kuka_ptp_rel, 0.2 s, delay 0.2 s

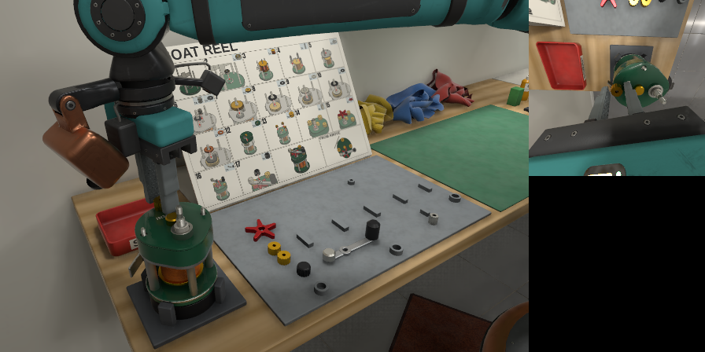R joints -21 23 70 0 87 -43, 834 293 136, 0 0 -100, -90 44 0, 26. Camera 579 667 409, 26 -83 -49, -96 -29 -2

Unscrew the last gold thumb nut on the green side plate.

PTP_REL {A1 0.01, A2 0.04, A3 -0.05, A4 0.09, A5 0.08, A6 23.83}
